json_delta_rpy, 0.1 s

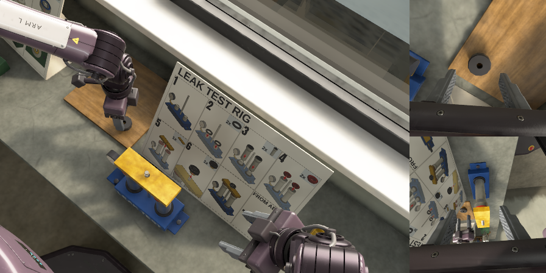R 398 -282 267, 1 59 -81, -100 2 0, 64. L 506 133 86, 0 0 -100, 86 52 0, 64. Base. Camera 196 -275 970, 40 21 -89, 61 -79 10

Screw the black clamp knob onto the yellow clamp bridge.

{"left": {"position": {"x": -0.1, "y": -0.3, "z": -6.6}, "rotation": {"roll": 0.1, "pitch": 0.2, "yaw": 0.0}}}
